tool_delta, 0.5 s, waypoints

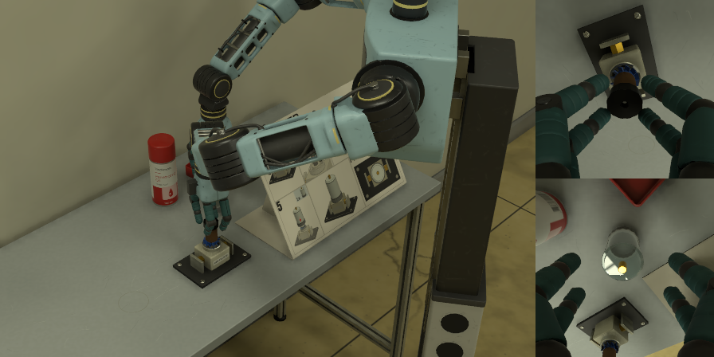R -114 1217 1733, 0 100 0, 99 0 16, 78, tips 19 -47 131, 19 47 131, -19 48 131, -19 -48 131. L -114 1223 1523, 0 100 0, 45 0 -89, 27, tips 18 22 131, 19 -22 131, -19 -22 131, -19 22 131. Base. Camera 2161, 0 59 81, 100 -1 0

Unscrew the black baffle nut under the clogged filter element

R500500500500500500501t500500500i500500500m500500500r500500500 L500499500500500503491t500496500i500505500m500505500r500495500 B500500500
